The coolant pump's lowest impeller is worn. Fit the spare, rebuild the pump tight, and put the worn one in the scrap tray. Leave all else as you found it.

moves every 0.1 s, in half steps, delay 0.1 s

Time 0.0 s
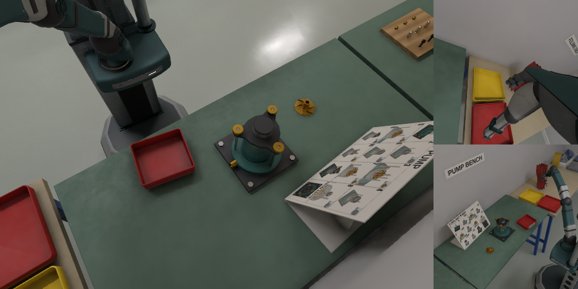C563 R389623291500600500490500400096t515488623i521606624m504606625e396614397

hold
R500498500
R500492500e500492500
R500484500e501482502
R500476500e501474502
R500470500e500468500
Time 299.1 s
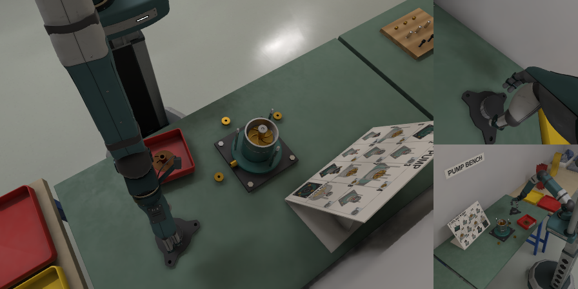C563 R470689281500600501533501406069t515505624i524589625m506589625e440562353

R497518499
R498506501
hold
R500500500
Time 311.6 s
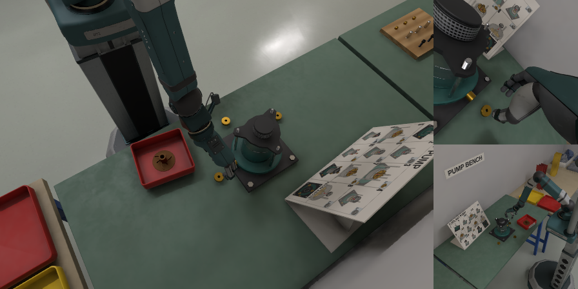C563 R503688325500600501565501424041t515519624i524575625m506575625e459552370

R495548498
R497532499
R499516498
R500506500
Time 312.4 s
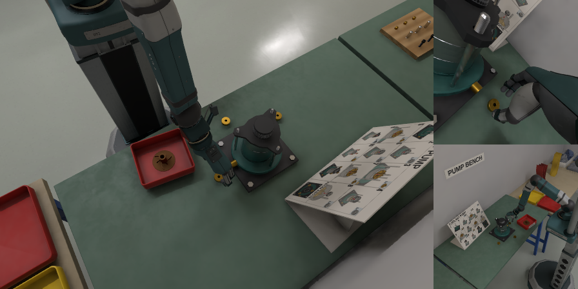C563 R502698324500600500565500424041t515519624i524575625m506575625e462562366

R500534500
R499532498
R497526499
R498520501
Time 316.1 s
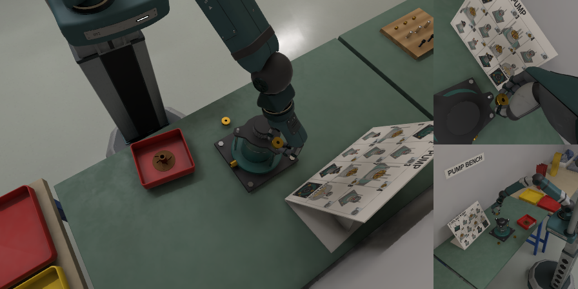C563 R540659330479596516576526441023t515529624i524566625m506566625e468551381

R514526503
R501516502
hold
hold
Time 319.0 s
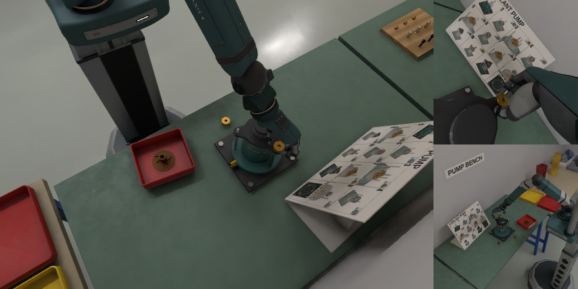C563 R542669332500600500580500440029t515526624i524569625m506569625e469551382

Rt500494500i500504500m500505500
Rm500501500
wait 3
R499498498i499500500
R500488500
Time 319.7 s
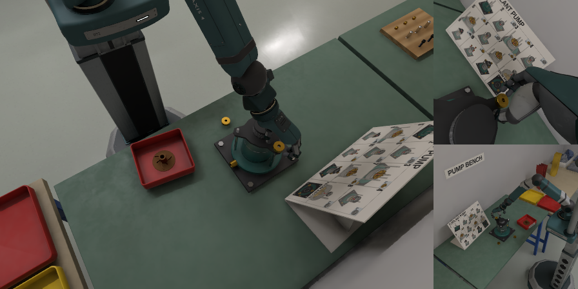C563 R542669332500600500580500440042t515518624i524575625m506576625e469551382

R502474499
R497464508
R486456520
R473464536500498500500
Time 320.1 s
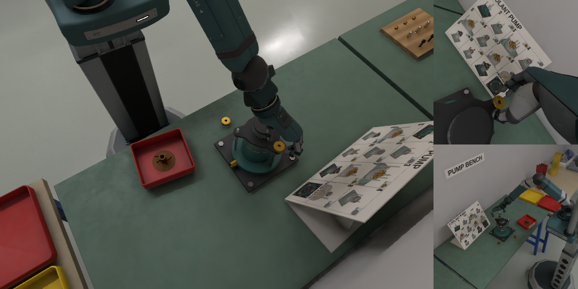C563 R542664332500600500580500440042t515518624i523575625m506575625e467548383

R463482548500496500500
R454496560500496500500
R445500570500496500500
R440502578501494502500
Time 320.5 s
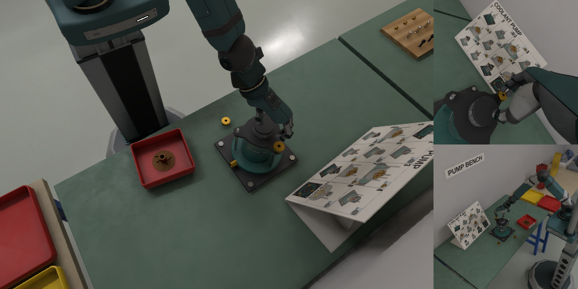C563 R534659342501600500581499442042t515518624i523575625m506575625e462540389

R439502583501492502500
R441506582501492502500
R442514580503492501500
R444522577503492501500
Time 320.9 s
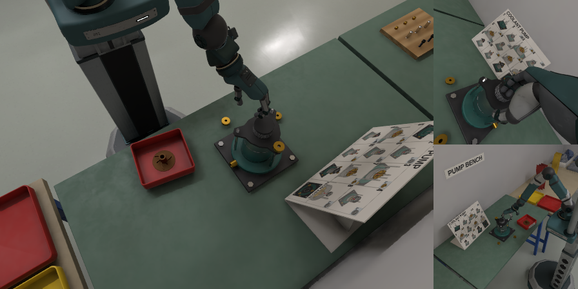C563 R521660359500600499584499446042t515518624i523575625m506575625e456532396

R447532574500492500500
R460552558500494500500
R477578535503496501500
R490596514
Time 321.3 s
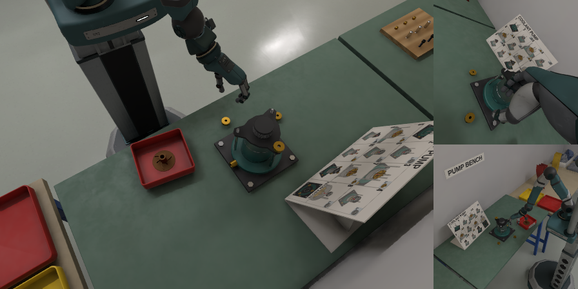C563 R510667374501600499587499451042t515518624i523575625m506575625e457532399

R497602503
R500596500
R500584500
R500564500
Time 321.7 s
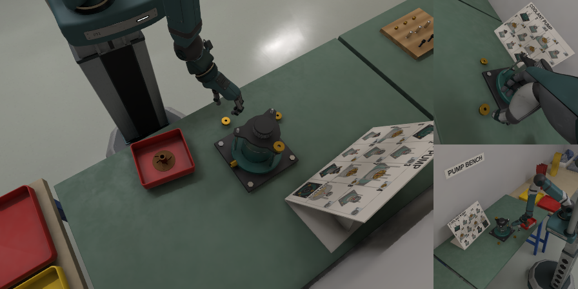C563 R508688375500600500587500451042t515518624i523575625m506575625e472548391

R500544500
R500524500
hold
R498502501
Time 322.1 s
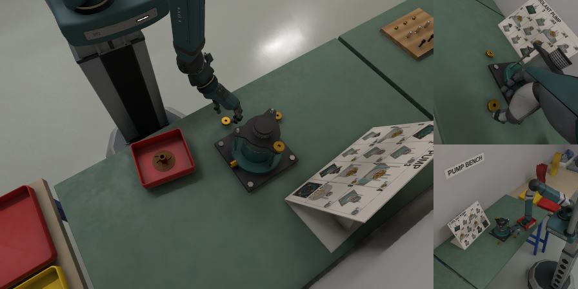C563 R509699375500600500587500451042t515518624i523575625m506575625e478558388

hold
hold
R499512498
R501524497500500500500
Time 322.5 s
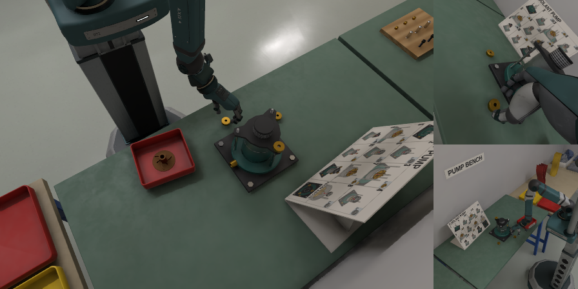C563 R508699375500600500587500451042t515518624i523575625m506575625e478558388

R501530497
R497532499
R496526500
R497518499
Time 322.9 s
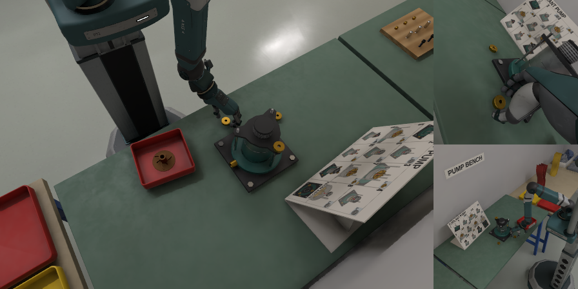C563 R508706375500600500587500451042t515518624i523575625m506575625e481564386

hold
R500502500
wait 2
R500500500t500512500i500489500m500488500
hold
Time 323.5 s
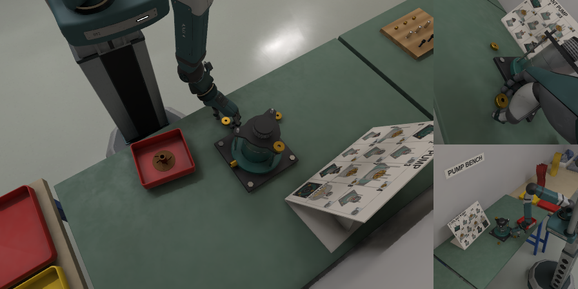C563 R508707375500600500587500451042t515518624i523575625m506575625e481566386

Rt500511500i500489500m500489500
Rt501504499i500499500m500498499
Rt501509497i499497499m500497498
Rt502515495i499495498m500495497
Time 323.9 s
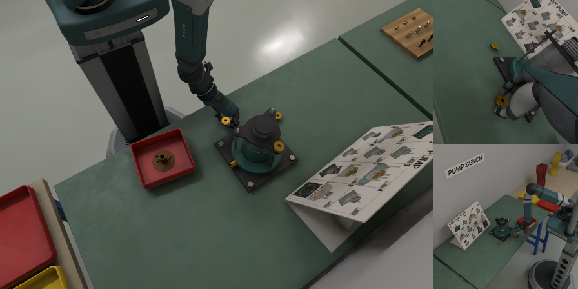C563 R508707375500600500587500451025t515526625i524566626m506566626e481566386

Ri499493498m500494497
Rt501515496i499491497m500493497
Rt501514497i499491498
hold
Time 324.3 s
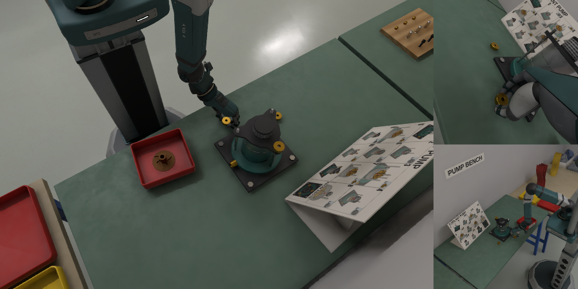C563 R508707375500600500587500451023t516529624i524567625m506566625e482567386

R500492500
R499476498
R499452498
R499430498
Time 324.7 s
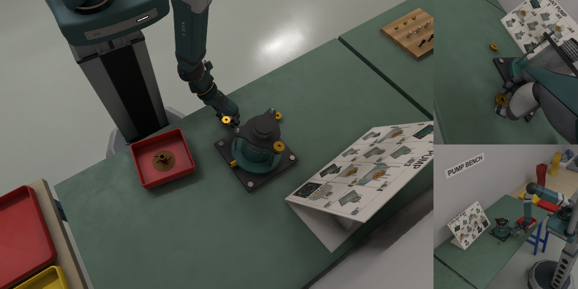C563 R508705375500600500587500451023t515528624i524567625m506565625e481564386

R497412499500500500500
R498400501
R501392502
R503388501
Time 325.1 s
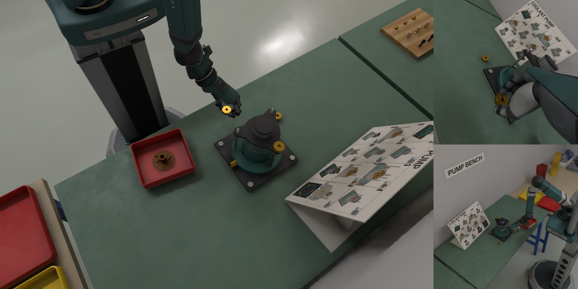C563 R508687375500600500587500451023t515528624i524567625m506565625e471547391

R519396493502498506500
R546412480506498511500
R575434467508498516500i499491497m500496499
R597456461512498519500
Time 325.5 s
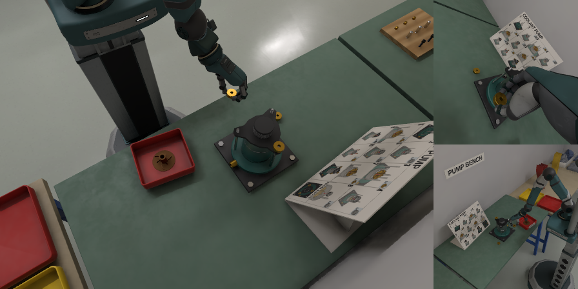C563 R512665373497600502588504452021t515529624i524567626m506563624e456531400

R598474461512498519500
R588482462509498518500
R577494466508498514500
R568510470507498512500
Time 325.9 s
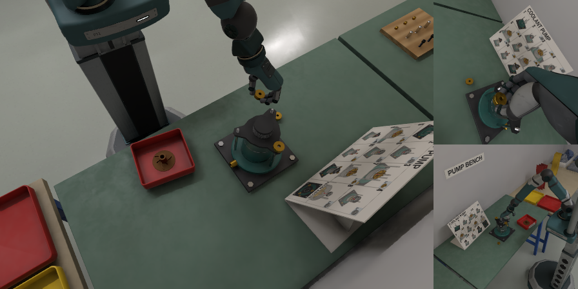C563 R532658365482598509587520454021t515529624i525567625m506563624e462536398

R549524477505500509500
R525530488
R506524498500500500500
Rt502514496i498490498m500498500
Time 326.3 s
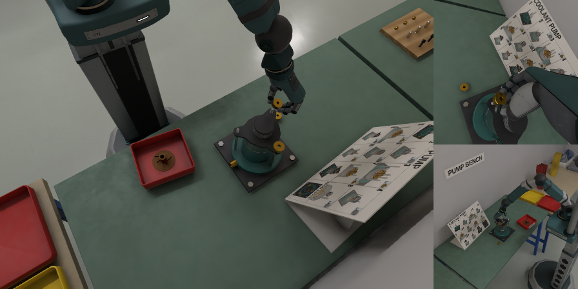C563 R542663361475596513585528455021t515529624i525567625m506563624e470545394

hold
R500500500
hold
R497502499
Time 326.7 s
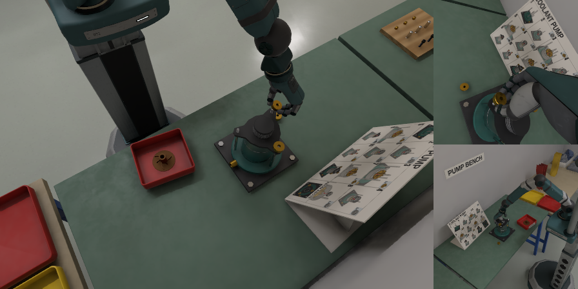C563 R542664361475596513585528456021t515530624i524568626m506564625e471546394

R494506496
R494510496500502500500
R497510497
R497508499
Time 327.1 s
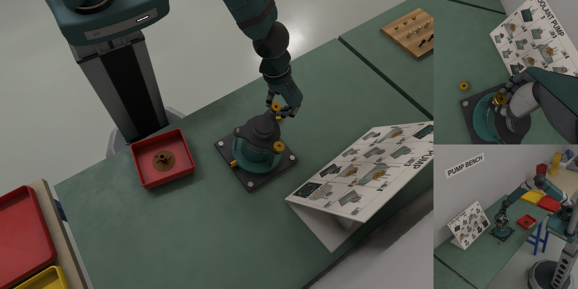C563 R541666360475596513585528455021t515530624i524568626m506564625e471546393

R498508501
R496506501
R495502504
R491504505495500493500
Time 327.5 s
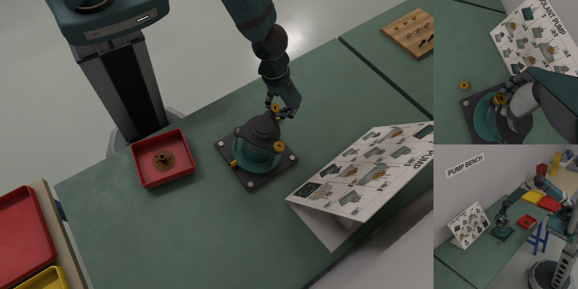C563 R541667360475596513585528455021t514530624i524568626m506564625e472547393

R489500506488500479500
R488500507484500470500t503513496i498489496
R489502506483500468500
R493504505486500475500
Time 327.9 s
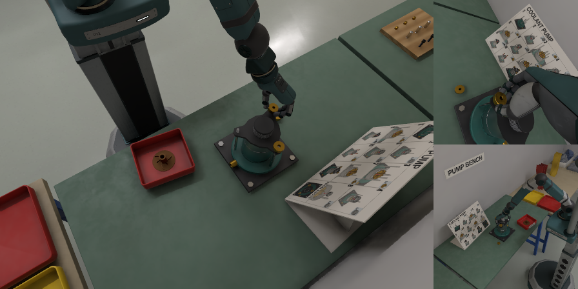C563 R540667361492600505588510453021t515530624i524568626m506564625e469543394

R498506501493500488500
R502506499
hold
hold
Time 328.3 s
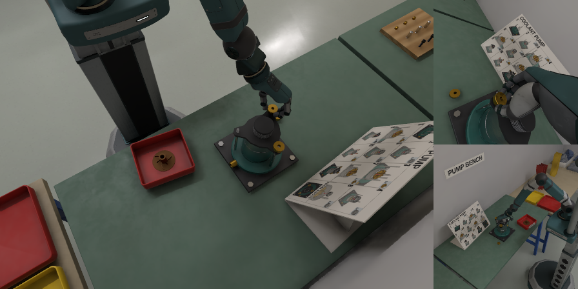C563 R540669361500600500588500453021t515529624i524567625m506563625e469543394

Rt502510497i499492498
Rt501504499i500497499m500499500
Rt500499500i500501500m500501500
Rt500497500i500503500m500504500
Rt500495500i500505500m500506500
Rt501490500i500510500m500512500
Rt501492500i500506500m500509500
Rt501495500i500502500
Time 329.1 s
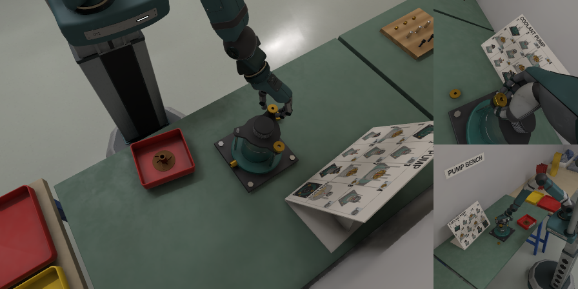C563 R540669361500600500588500453033t514523624i524573625m506570625e469543394

R500498500t500499500m500501500
hold
R500494500
R499482498
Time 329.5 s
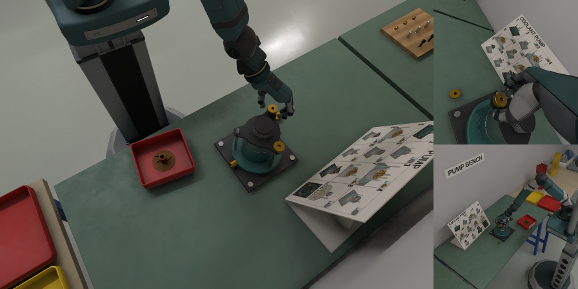C563 R540668361500600500588500453042t515518624i524575625m506575625e469543394

R500468500
R507462512500496500500
R517468528500492500500
R528502541500490500500
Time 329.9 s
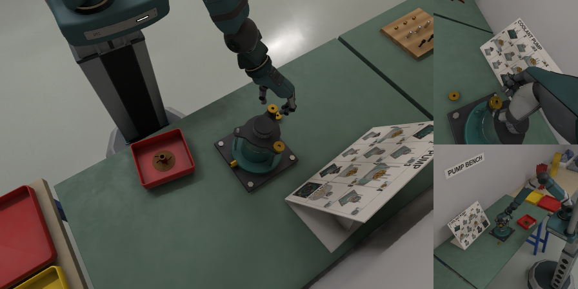C563 R541663362500600500589500454042t515519624i524575625m506575625e466540396

R535540547500490500500
R535570547500490500500
R532586544500490500500
R528594541500490500500
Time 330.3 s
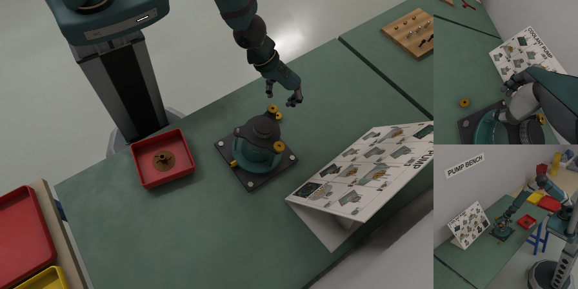C563 R547669371500600500592500461041t515519624i524575625m506575625e472544399

R527596537499492498500
R522588530499494498500
R517576523499494498500
R509558514
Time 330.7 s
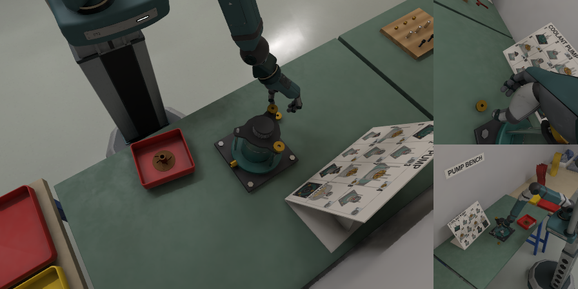C563 R553689378500600500594500467041t515519624i524575625m506575625e484559399

R502540506
R501520502
hold
hold
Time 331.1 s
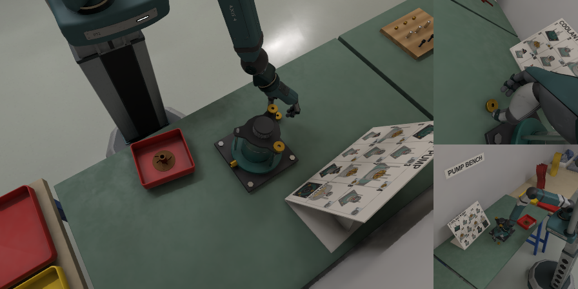C563 R554698380500600500595500468041t515519624i524575625m506575625e488567398

hold
R498514501
R497528503
R499534503
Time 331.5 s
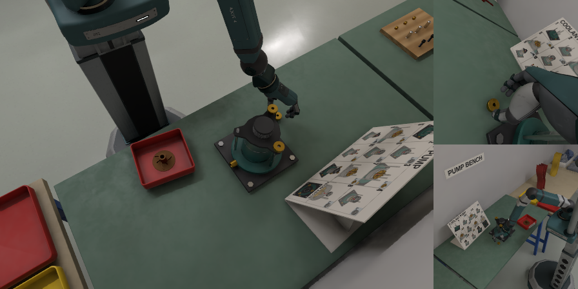C563 R554701380500600500595500468041t515519624i524575625m506575625e488568398

R498532501
R498526501
R498518501
hold
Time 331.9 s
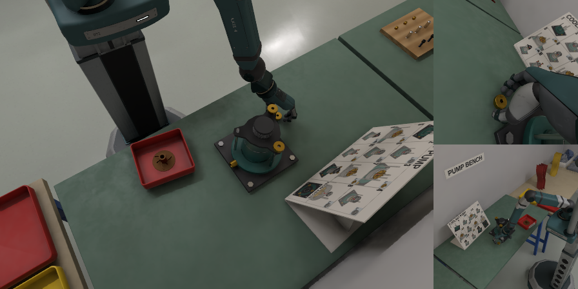C563 R554707381500600500595500468041t515519624i524575625m506575625e490574398

hold
hold
Rt500512500i500489500m500489500
R500502500
Ri500489500m500489500
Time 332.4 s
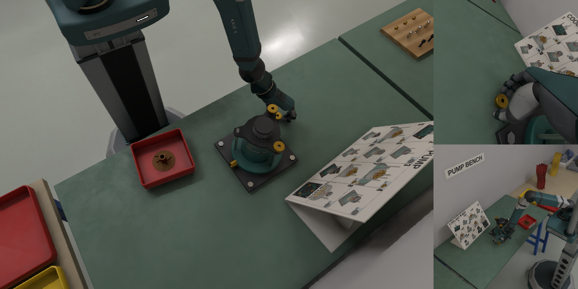C563 R554707381500600500595500468032t515523624i524570625m506570625e490575398

Rt500502500i499501500m500501500
R498500501501500502500t501507497i499500499m500499498
Rt501513495i498497498m500497497
Rt501512496i499495498m500495497
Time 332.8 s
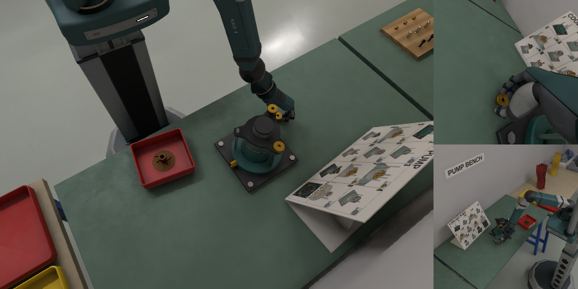C563 R553707381500600500595500468025t515528624i524568625m506568625e490575398

Rt501512497i499492498m500493498
hold
hold
R500490500
